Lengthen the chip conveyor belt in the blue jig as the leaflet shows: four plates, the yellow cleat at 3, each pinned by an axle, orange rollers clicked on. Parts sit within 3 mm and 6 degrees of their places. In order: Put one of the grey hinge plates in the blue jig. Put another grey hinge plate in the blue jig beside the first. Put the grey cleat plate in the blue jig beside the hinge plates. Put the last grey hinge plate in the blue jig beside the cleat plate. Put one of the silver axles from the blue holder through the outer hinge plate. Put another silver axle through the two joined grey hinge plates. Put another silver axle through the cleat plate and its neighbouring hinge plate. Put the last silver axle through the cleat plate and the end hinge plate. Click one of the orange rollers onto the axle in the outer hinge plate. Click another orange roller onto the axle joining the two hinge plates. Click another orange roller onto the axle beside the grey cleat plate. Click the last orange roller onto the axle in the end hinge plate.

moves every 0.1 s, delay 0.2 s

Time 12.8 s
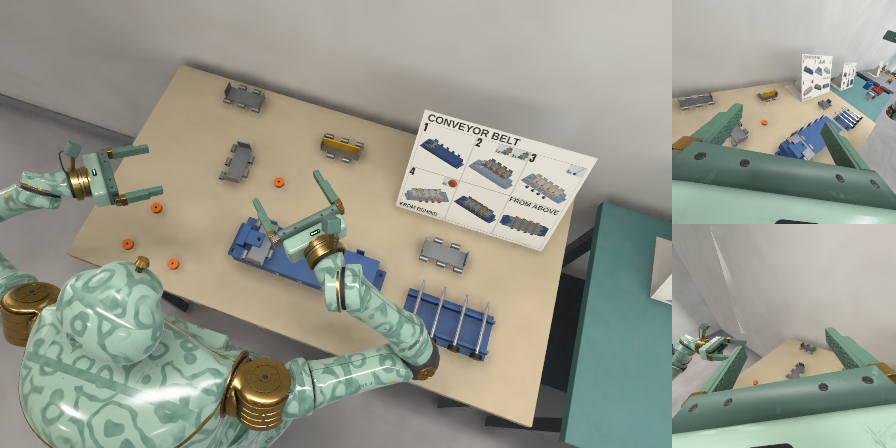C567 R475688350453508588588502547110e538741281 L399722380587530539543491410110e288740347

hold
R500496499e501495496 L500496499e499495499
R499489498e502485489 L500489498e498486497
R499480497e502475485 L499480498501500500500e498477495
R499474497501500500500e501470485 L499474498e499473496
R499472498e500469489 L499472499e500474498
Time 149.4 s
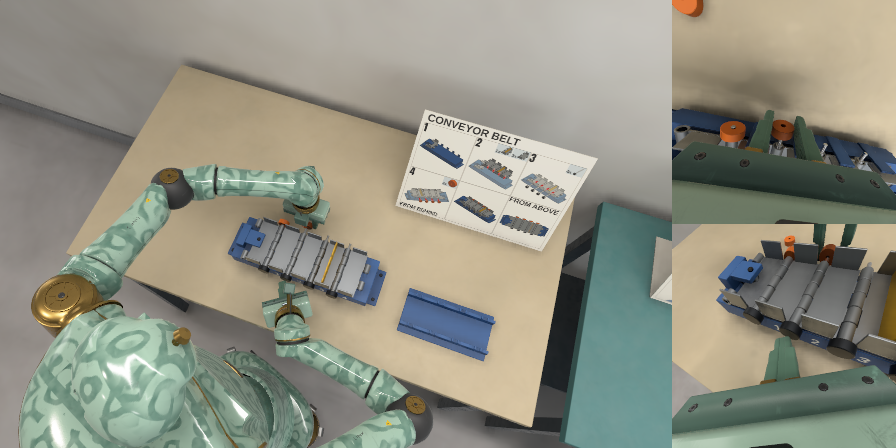C567 R463793332480565573597501526000e533743252 L478793376499600498594500467029e408726369

hold
L500499499
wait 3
L500498499501501500490
L501498498
hold
L500499498
L499499497
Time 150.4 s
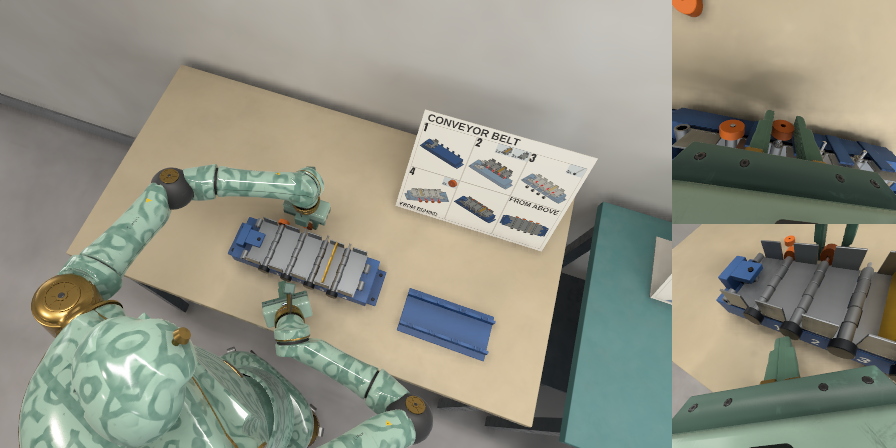C567 R463793332480565573597501526000e533743252 L479792375499600499594500466028e408726369

L498499496
L498499496
L498499496
L498499495
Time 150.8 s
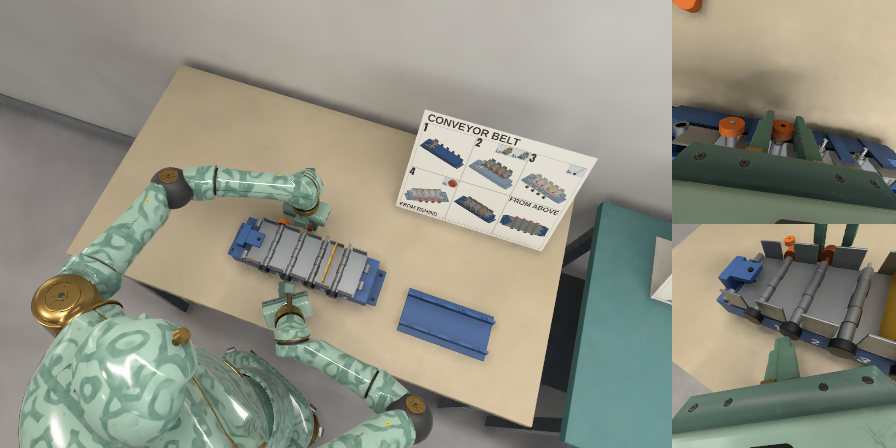C567 R462793332480565573597501526000e533743252 L478792374499600499594500466028e408726369

L498500495
L498500496
hold
hold
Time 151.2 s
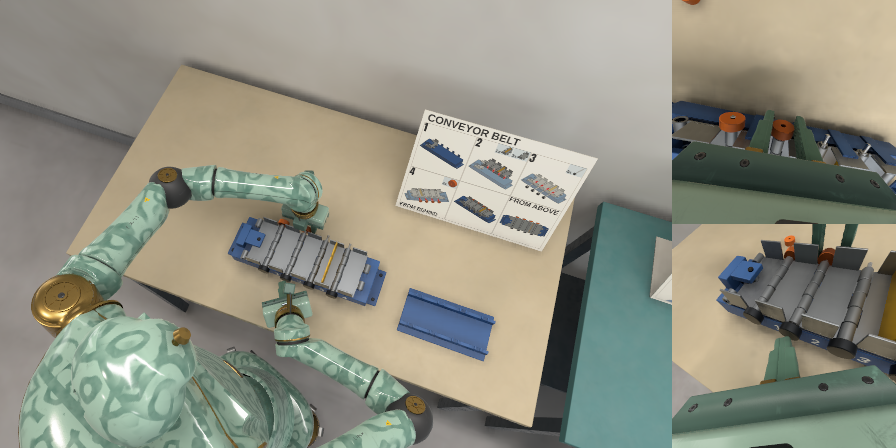C567 R463793332480565573597501526000e533743252 L477792372499600499594500466028e407726370

hold
R500500501 L499499496
R500500502 L498499494
R501499503 L498499494
R502499505500501499500 L498500493
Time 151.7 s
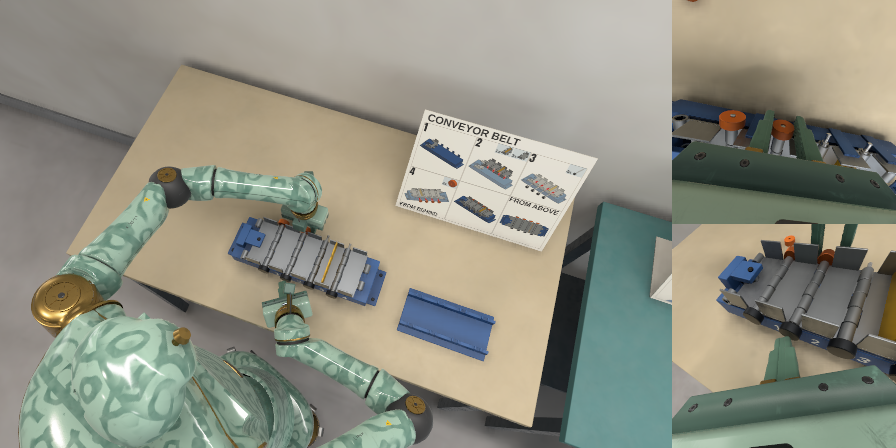C567 R463793332480565573597501526000e533743252 L477792372499600499594500466028e407726370

R502499506 L498500493
R502499507 L498500492
hold
R503499506 L499500493
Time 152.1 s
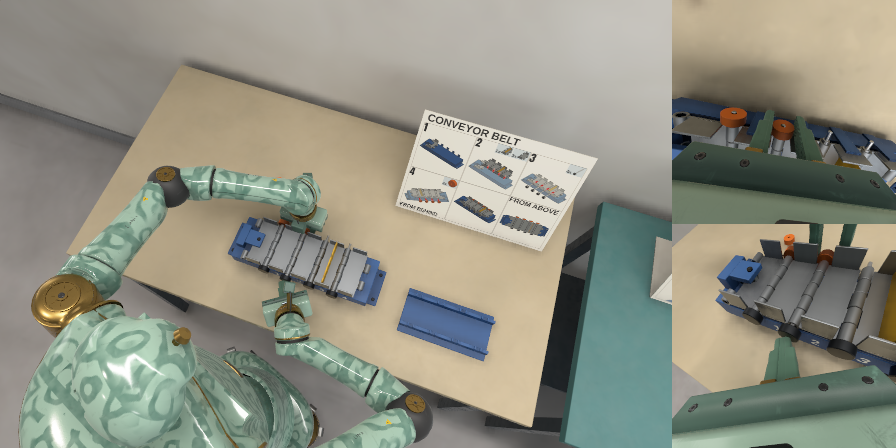C567 R463793332480566573597501526000e533743253 L477792371500600501594500466028e406726370

R502499503 L500500496
R501499500 L501500499
R501499499 L502500503
L502499505
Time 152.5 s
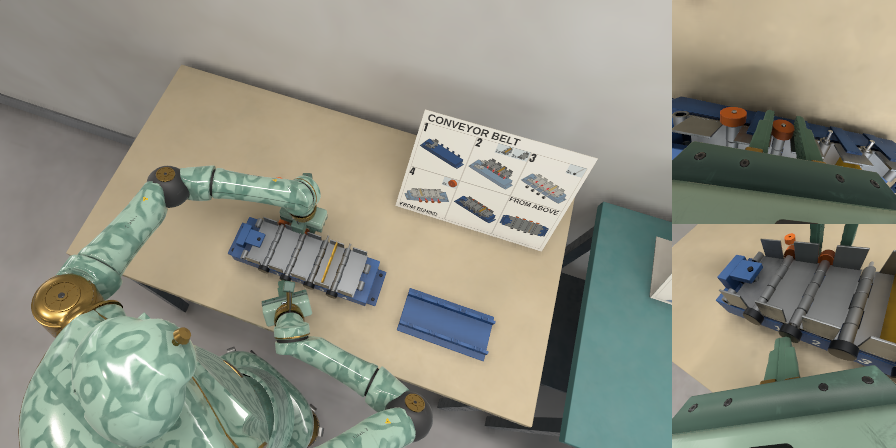C567 R462793332480566573597501526000e532743253 L477792371500600500594501466028e406726370

L502499504
L501499503
L501499504
hold
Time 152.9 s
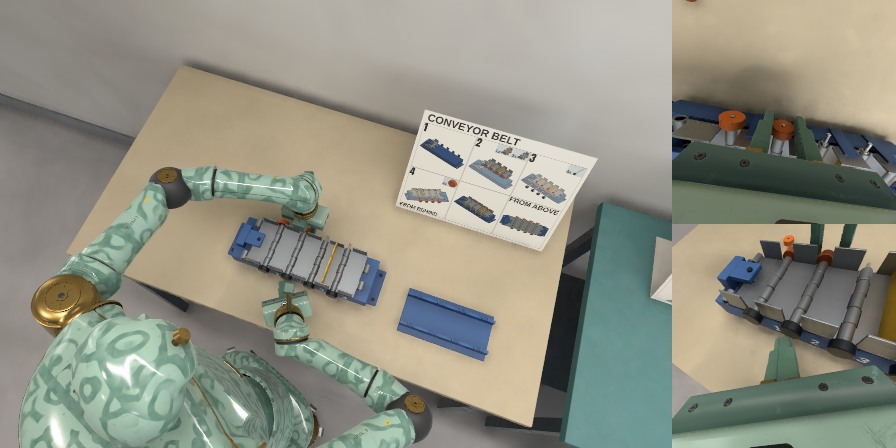C567 R463793332481565573597500525000e532743252 L477793372499600499594500466028e407726370

hold
hold
hold
R500500501
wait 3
L500499500e499495502
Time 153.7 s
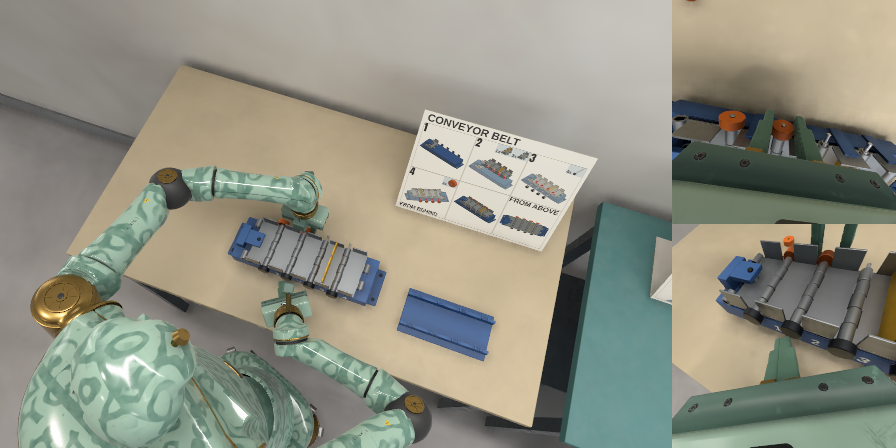C567 R462793332481565573597500525000e532743252 L477793372499600498594500466028e407726370

L498499496
L498499495
hold
hold
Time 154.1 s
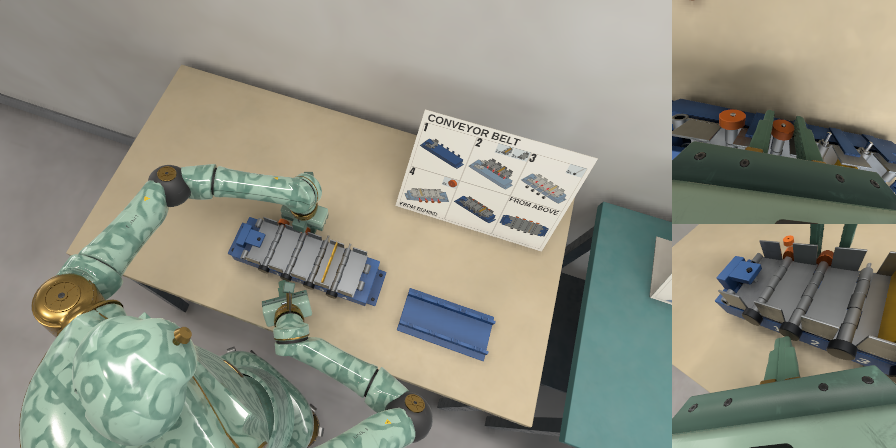C567 R463793332480565573597501525000e532744253 L477792372499600499594500466028e407725370

hold
hold
L500499499500500500510
hold
L499500499
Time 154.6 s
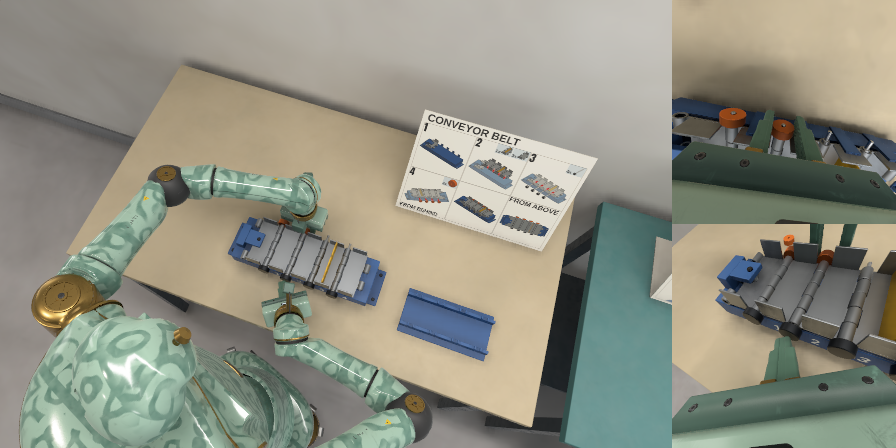C567 R462793332480565573597501525000e532744252 L477792371499600499594500466029e406725370

R500500500
hold
hold
R498498494 L500491501
R494494485 L501476502
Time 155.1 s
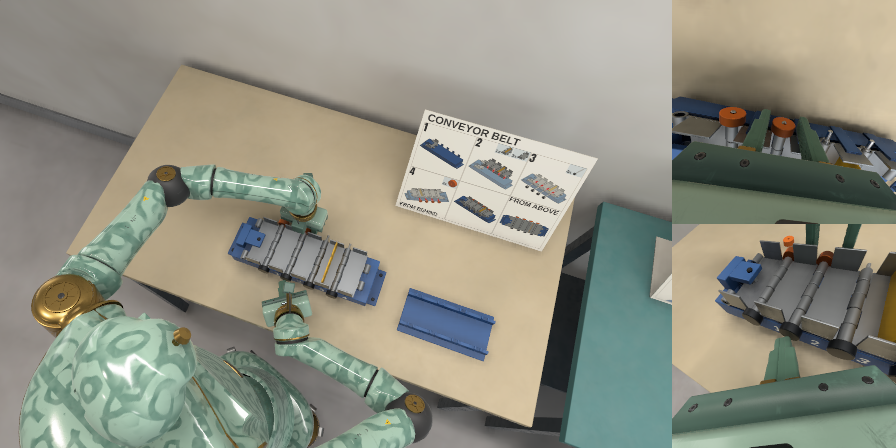C567 R463793332481565573597500525000e532744252 L477792371499600499594500466038e406725370

R493492483 L499468506502502499510
L496472513505506497500
R499499498 L493483520509509495500
L490494524511511494500
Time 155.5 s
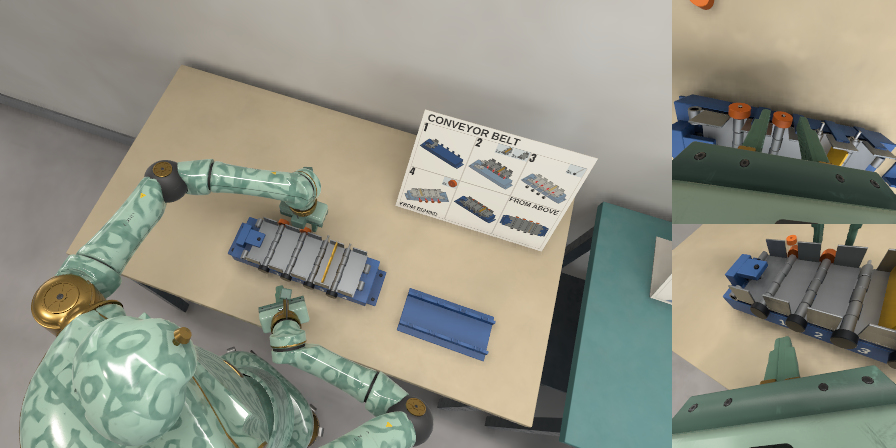C567 R461791327481565573597500525000e533744251 L477784372500600500594500465043e405721372

L490500524512512493500
L489503524512512492500
L489504523512512492500
L489505524512512491500
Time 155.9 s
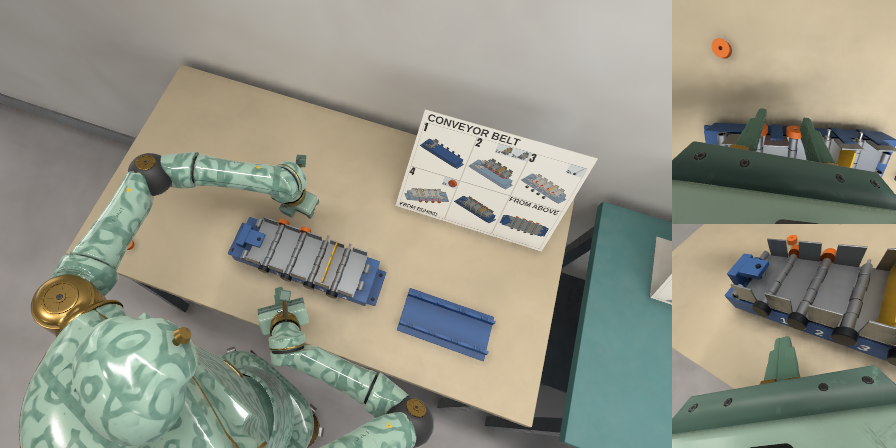C567 R461791327481565573597500525000e533744250 L473780382510598514587499451048e396720375

L490506524511513490500
L489507523511513490500
L490507522511512490500
L490509522510512490500
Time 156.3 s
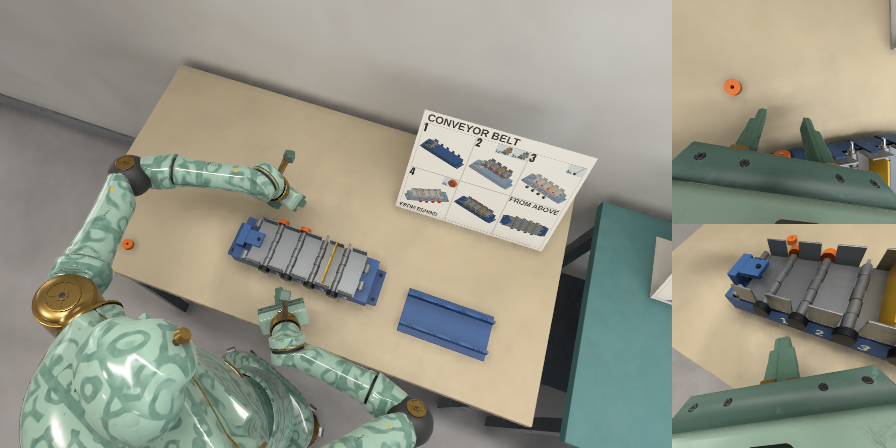C567 R461791327481565573597500525000e533744250 L469783392526593527576498435048e383725376

L490509521510512489500
L489510521510512488500
L489511521509513488500
L490511521508513488500
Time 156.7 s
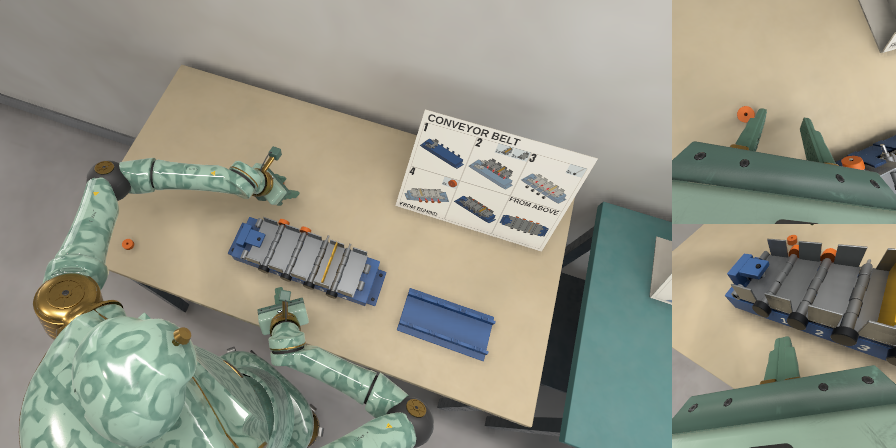C567 R461791327481565573597500525000e533744250 L464787402547581535561499421048e366730374

L491510519507511489500
L492509516506509490500
L494506511504507493500
L496503505
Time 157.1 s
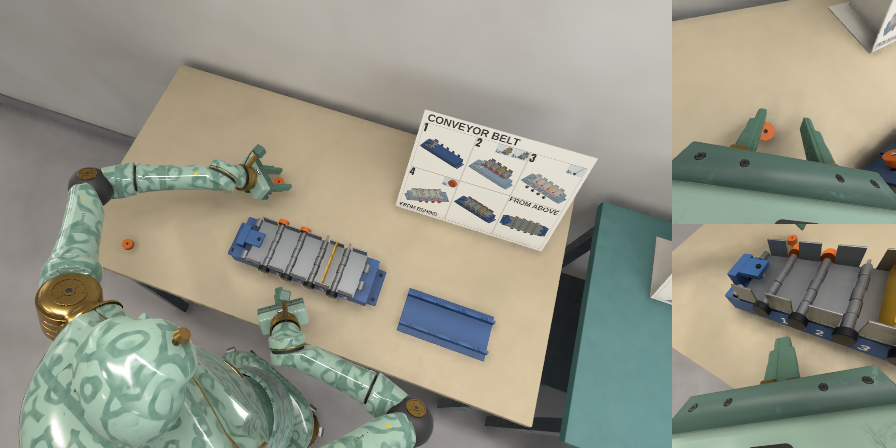C567 R461791327481565573597500525000e533744250 L461791410563570534547500412048e360732372

hold
hold
hold
hold
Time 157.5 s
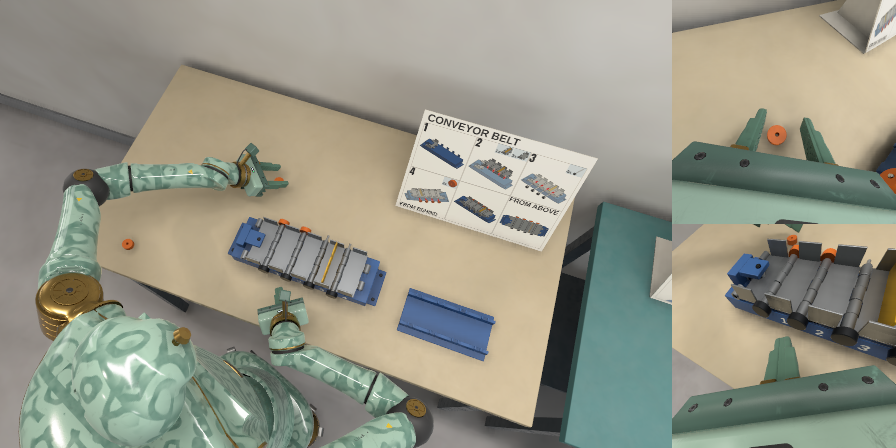C567 R461791327481565573597500525000e533744250 L459793413569564532542500409048e357732372

hold
R500500499
hold
R499500498 L500499500
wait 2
R500499500
L500501500
L500506500
L500511500
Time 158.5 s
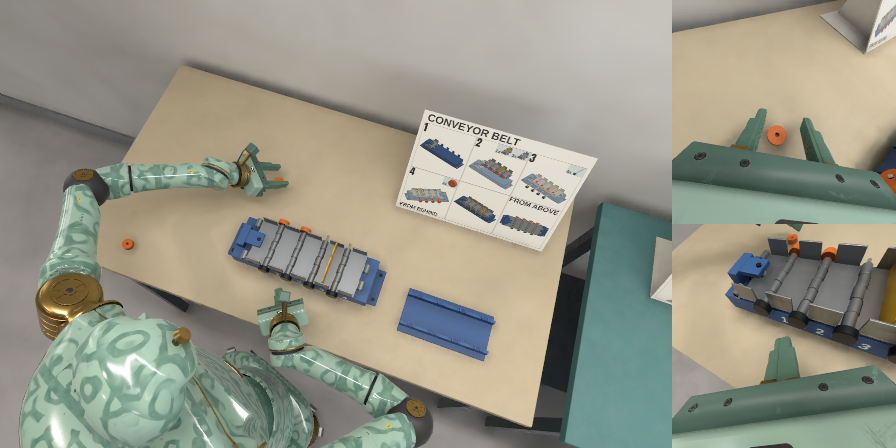C567 R461791327481565573597500525000e533745250 L459793413569565532542500409048e358732372

L500514501500499499500
L499515501
L499515501
L499513501
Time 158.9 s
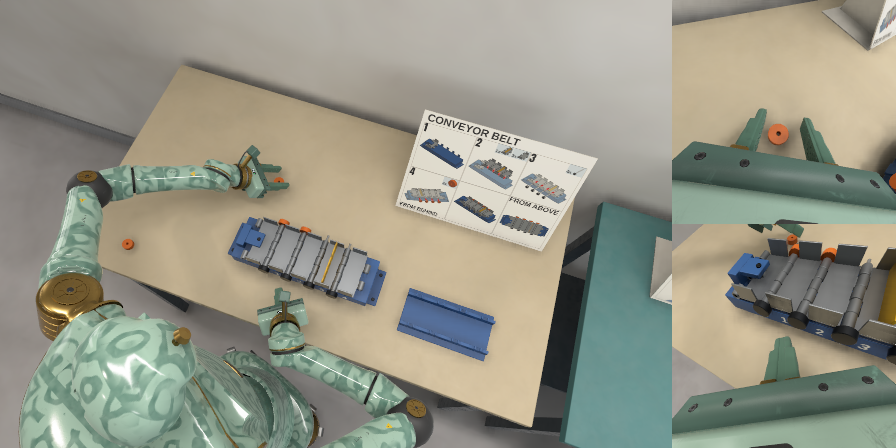C567 R461791327481565573597500525000e533744250 L459797413570564532542500409048e359734371

L500508500
hold
L500505500499500501460
L500505500499500501460
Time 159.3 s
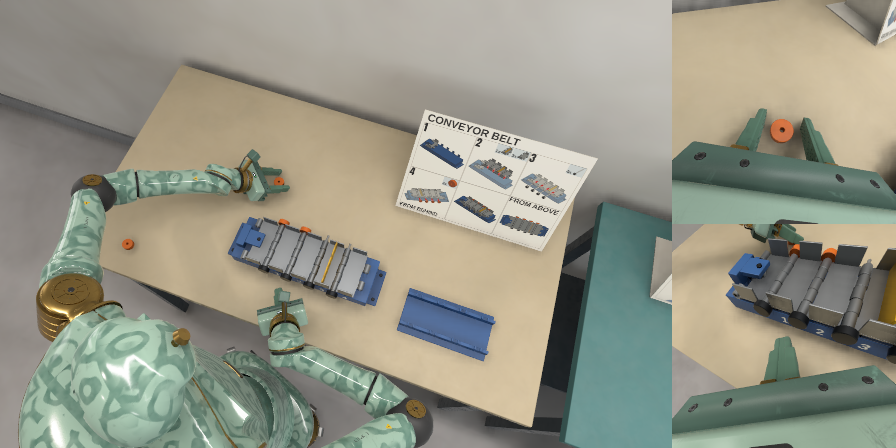C567 R460790326481565573597500525000e533744250 L459801413570563533542500409048e360736371

L500505500499500500460
L500505499499500500490
L500498499499500501490
L500487499499500501490
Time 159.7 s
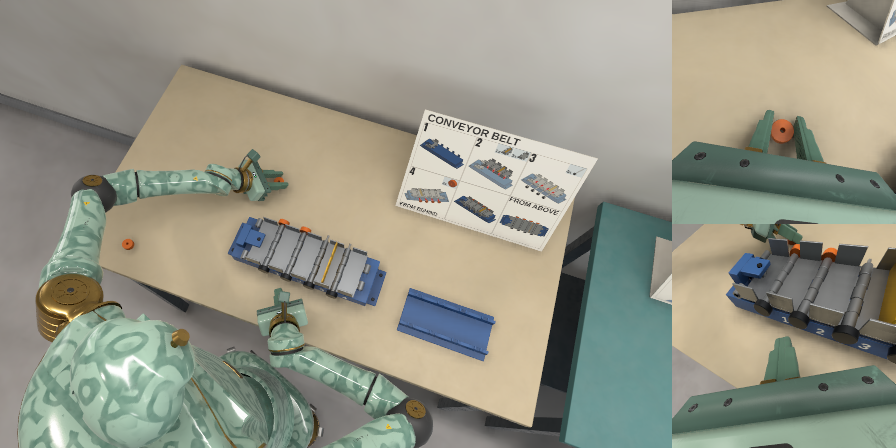C567 R460790326481565573597500525000e533744250 L459801414570563533543500410029e360736371

L500476499
L499472499
L499479499
L500490500500501500500
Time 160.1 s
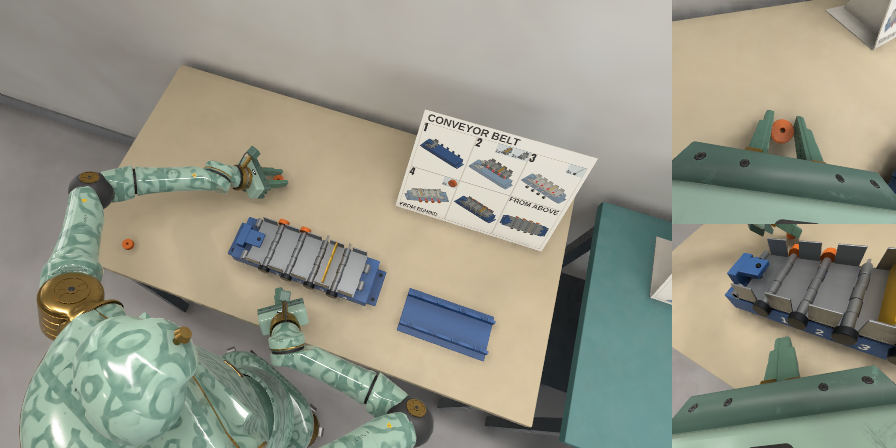C567 R461791327481565573597500525000e533744250 L459796414569564533543500410029e359734372

L500498500
L500500500
hold
Re498507495
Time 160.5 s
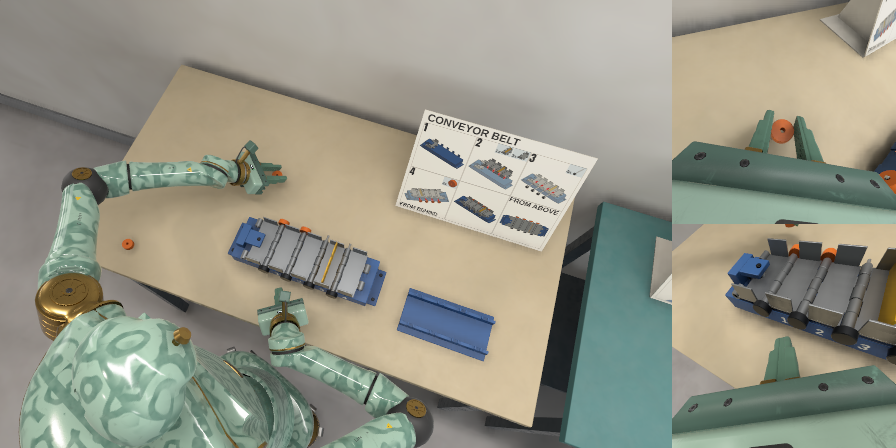C567 R461791327481565573597500525000e533744250 L459791414570564532542500409029e357731372

Re494518486
Re490527480
Re487529479
Re485529479
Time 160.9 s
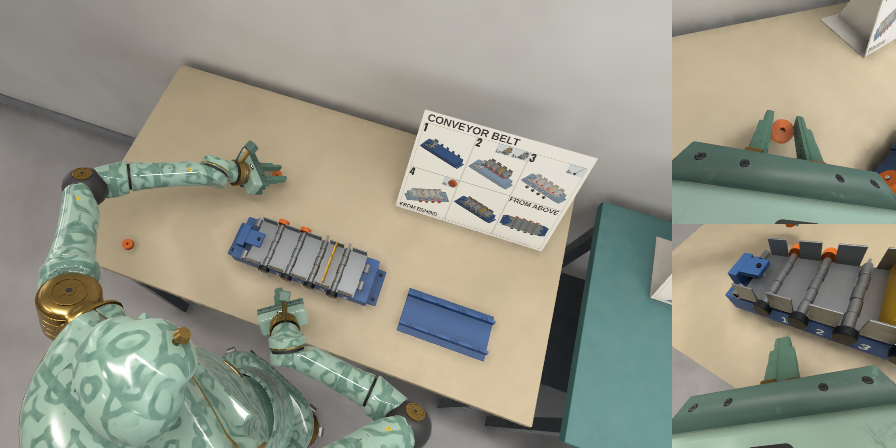C567 R460790327480565573597500525000e532748248 L459791414570564532542500409029e357731372

Re483528480
R501500499500501500500e481526481 L501499498500499500500
R505500498500506500500e484521485 L507498493497497503500
R510500497500512500500e487515490 L514497486494494506500
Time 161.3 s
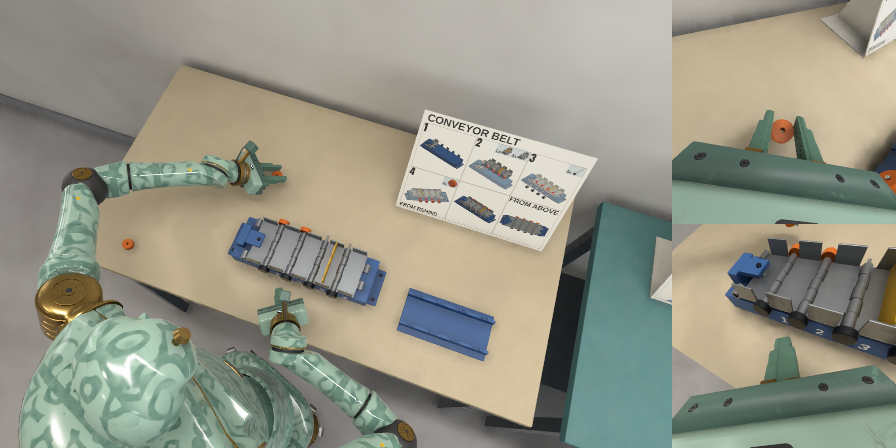C567 R460790327480565573597500526000e526760239 L459791414570564532542500409029e357731372

R515499496500516500500e487513491 L520495480491491508500
R518499496500518500500 L523493476490489509500
R519500495500519500500 L523494474488489510500
R518500494500519500500 L523495474488489509500
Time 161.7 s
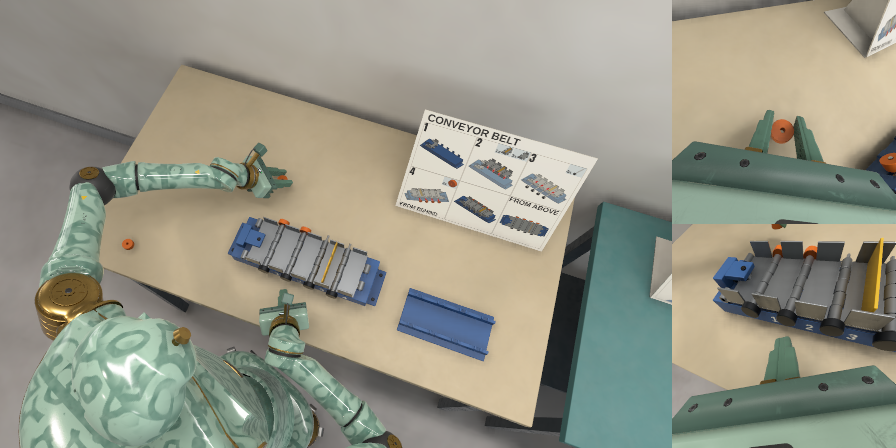C567 R464790326491566575599501512000e520767234 L464790409562571532550496413029e363731373

R517499494500519499500 L523495474488489509500
R516498495500519499500 L524495473487490508500
R512497496500517499500 L524494474487490508500
R508498497500513499500e476514498 L523494474487489507500
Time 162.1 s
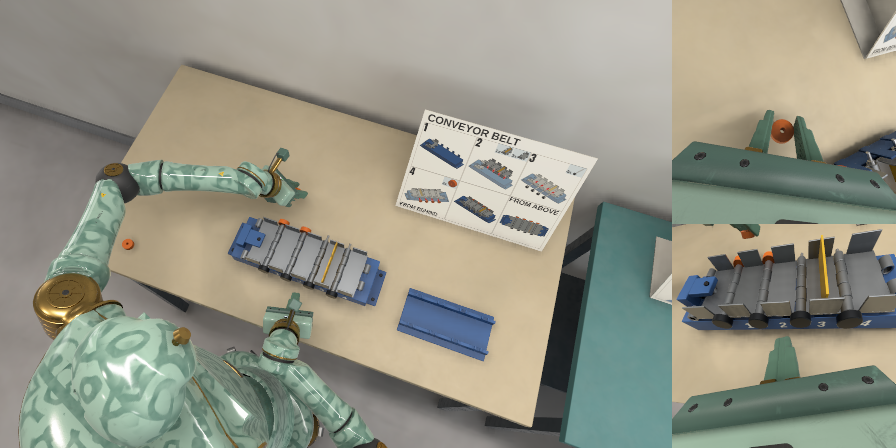C567 R472790323511566574599501484000e513772231 L474788398547584528564489424029e377730375

R504498499501508499500e482510498 L524494473486489507500
R501499499e492505499 L524495473486490506500
L524494473486490505500
L524494473486490505500
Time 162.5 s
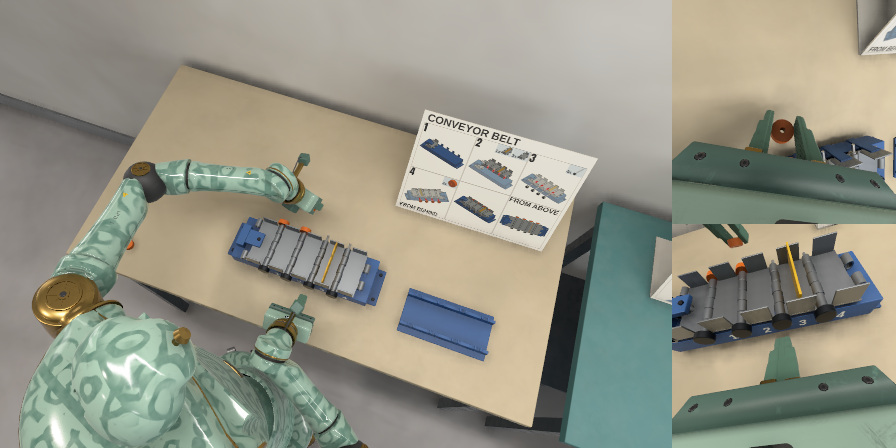C567 R476790322526565571594500465000e504778230 L486786385533593515578482440029e398727373

L524494474486490504500
L524495474486490503500
L521495477488491502500
L516495482491493502500
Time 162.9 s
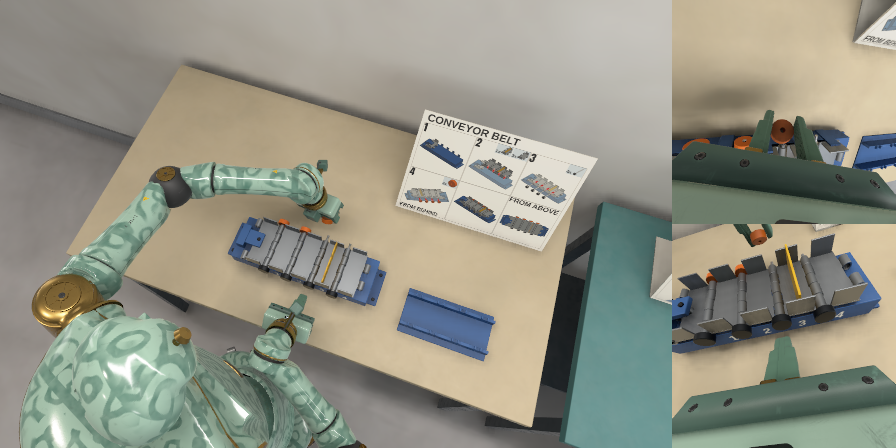C567 R476790322526565571594500465000e504778230 L495784375526597501586477455029e409726369

L509497490495496501500
hold
hold
hold
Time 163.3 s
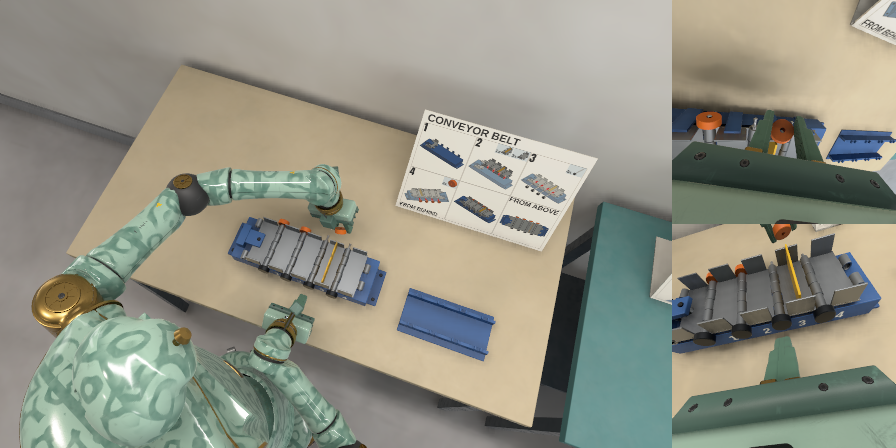C567 R476790322526565571594500465000e504778230 L502782368523597491591475468029e417725365

hold
R502505503500500501500 L499511500498500500505
R503509507 L499523499497500501500
R504508509 L499524497497500501500
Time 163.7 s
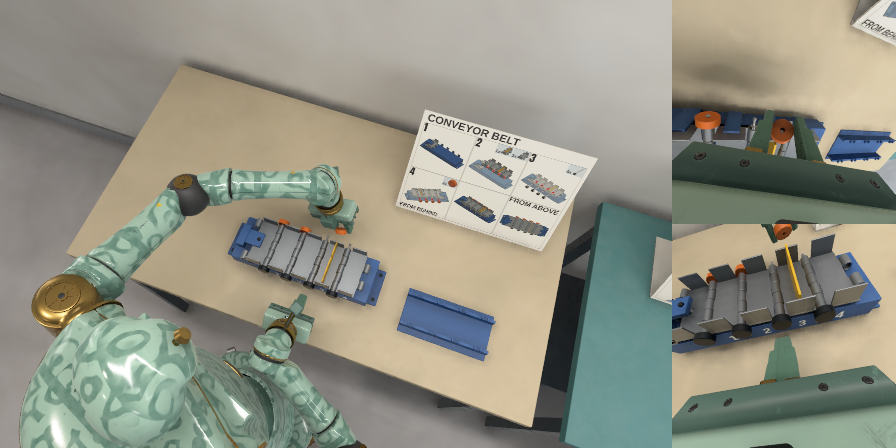C567 R476790322526565571594500465000e504778230 L502782368524597490591474468029e417725365

R503503508 L498518495
R502500506 L496512494
R501499505 L496508493
R501500504 L497505493e497500502
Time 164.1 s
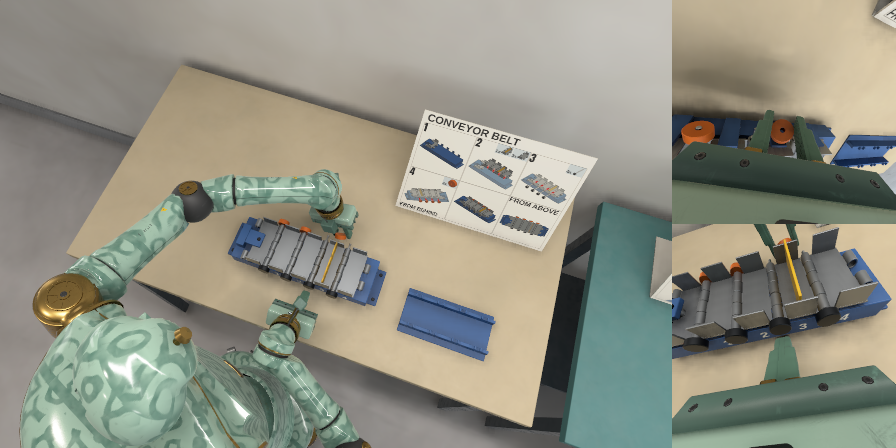C567 R478793326526566571594500465000e505777232 L502791367523596487591474469029e418730363

L497505492
L497504491
L498503493
L501502501
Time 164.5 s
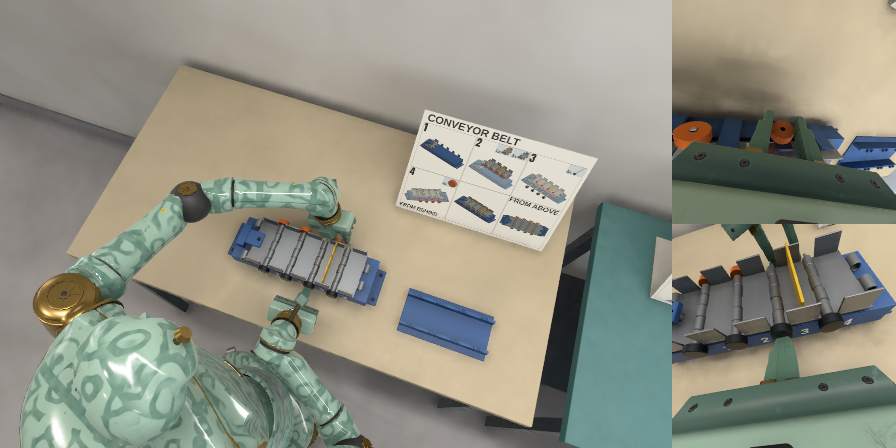C567 R478793328526566571594500465000e506777233 L500794364523596487591474469029e417731363

L503501510
L498500516
L490499515
L484497511
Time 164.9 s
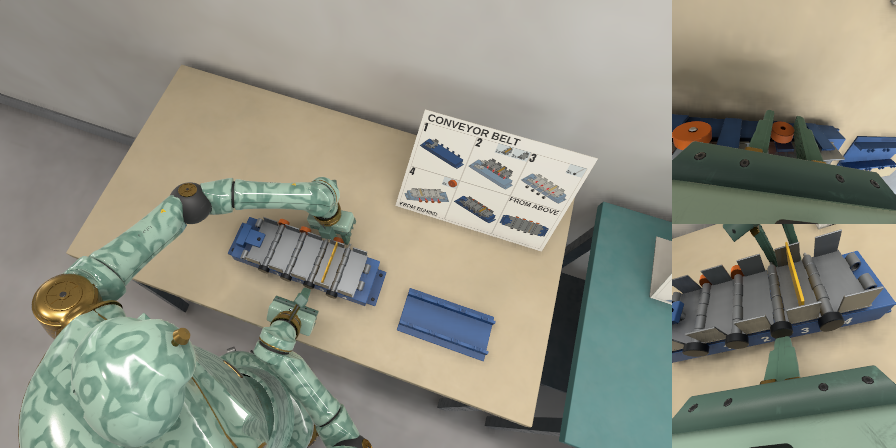C567 R478793327526565571594500465000e506777233 L500795365522597487591474469029e418731362

R499499499 L483497507
L489498503
hold
L499499499
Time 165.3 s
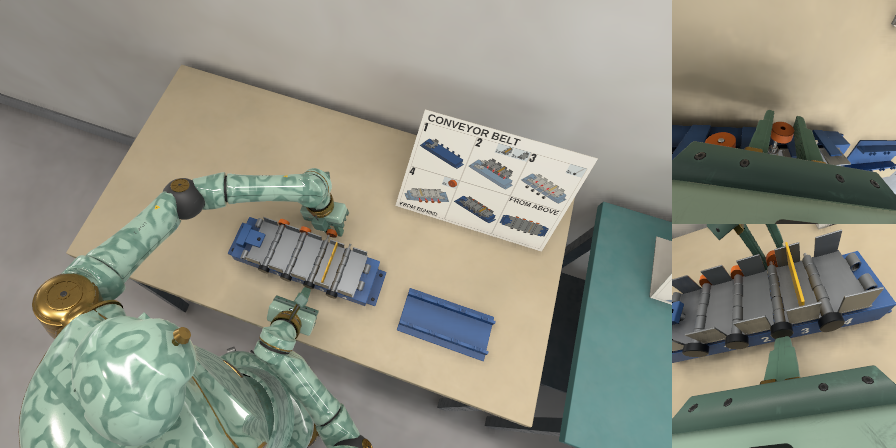C567 R478793327526565571594500466000e506777233 L495794370523596487591474468029e412731366

hold
L499499499
hold
hold
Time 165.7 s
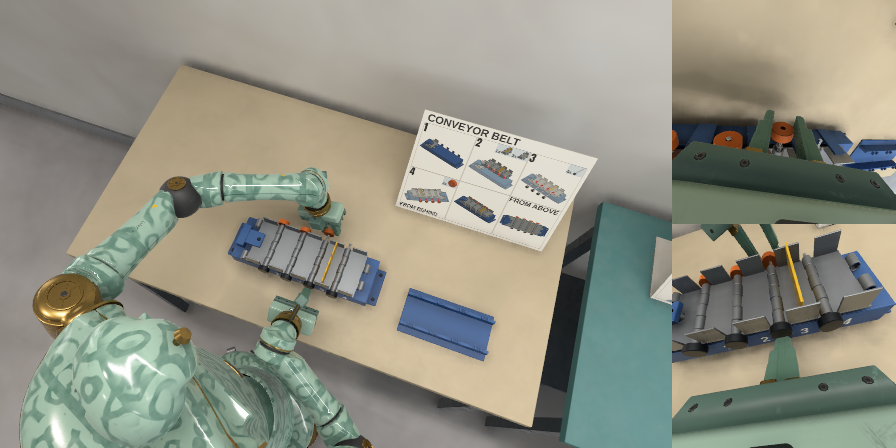C567 R478793327526565571594500465000e506777233 L494794371523596487591474469029e411731366

L500499499500500500490
L500498498
L500498497
L499499497
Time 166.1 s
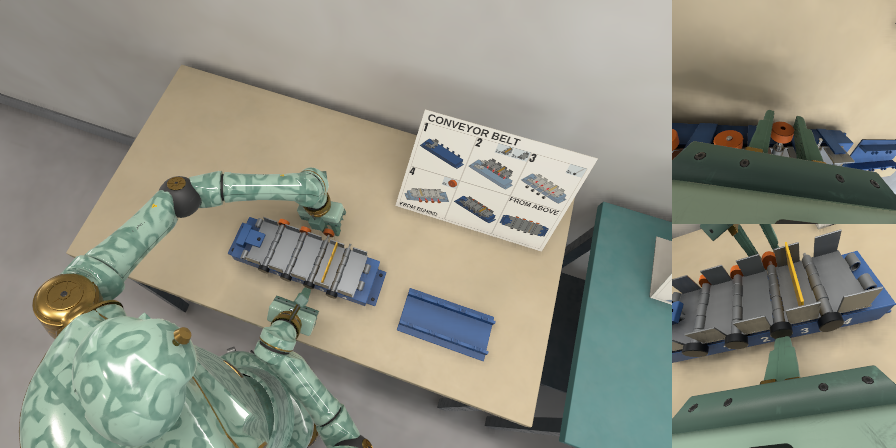C567 R478793327526566571594500465000e506777233 L494794370523596487591474469029e411731366

L499499497
L499499496
L498499495
L498499495
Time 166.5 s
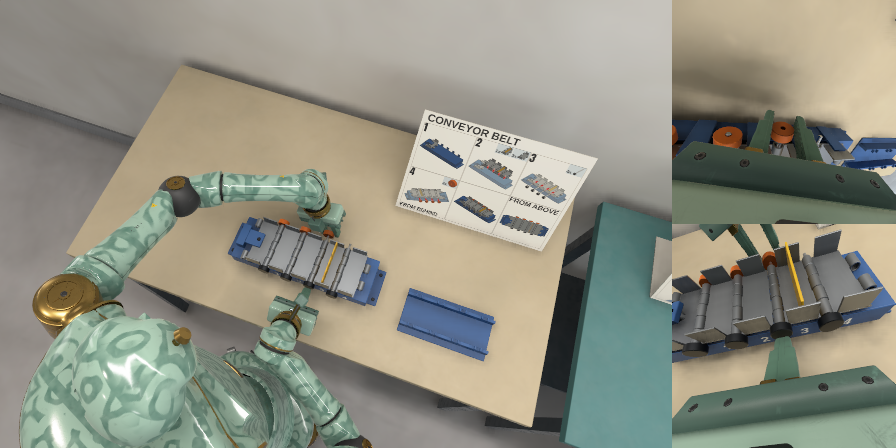C567 R478793327526565571594500465000e506777233 L494793369523596487591474469028e411731367

L498499495
L498499495
hold
L499500498
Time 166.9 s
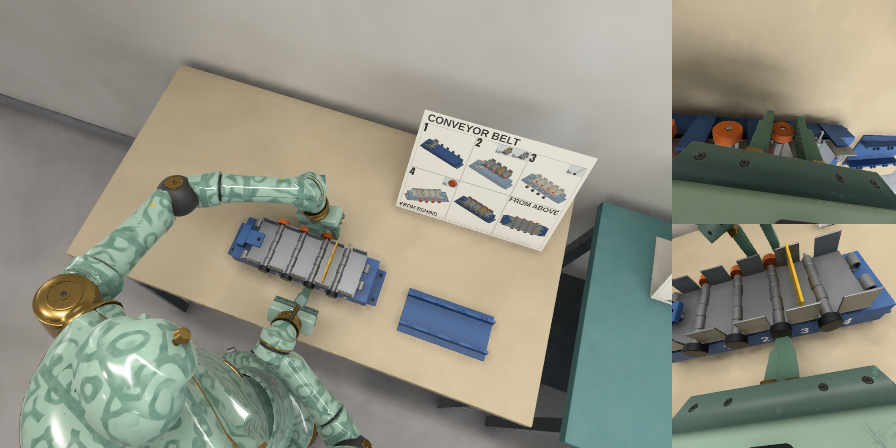C567 R478793327526565571594500465000e506777233 L493793367523596487591474469028e410731367

hold
hold
R500500501 L499499496
R501500502 L498499493
R501499504 L497499492
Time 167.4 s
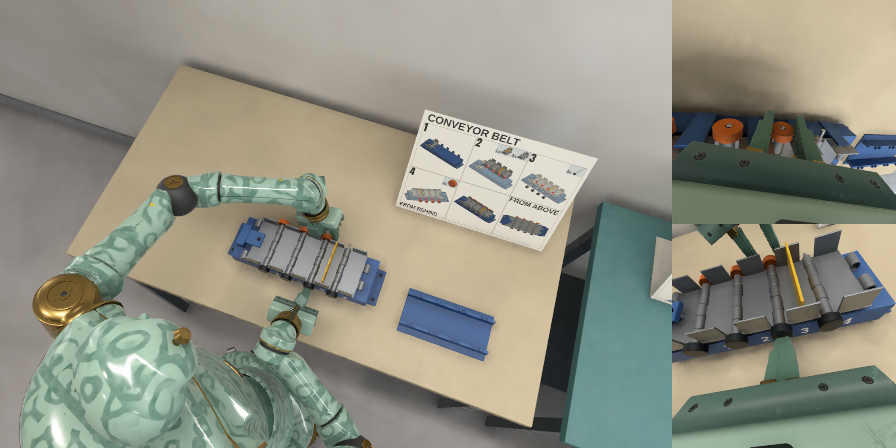C567 R478793327526566571594500465000e506777233 L493793366523597487591474469028e409731367

R503499506501500500500 L497500491498500501500
R504499507 L498500490
R504498507
R504498507 L499499491
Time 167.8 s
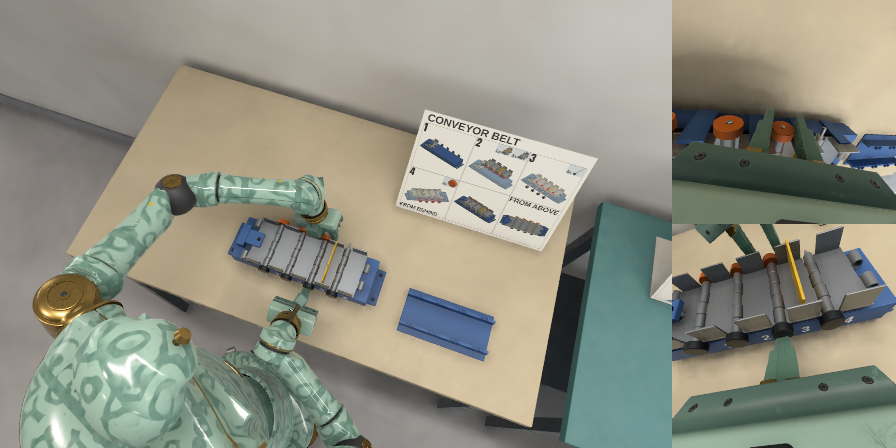C567 R478793327525566571594501466000e505777233 L492793366523597488592475469029e408731368

L499499492
R503498504 L500500495
R502498501 L501500498
R501499500 L502500501
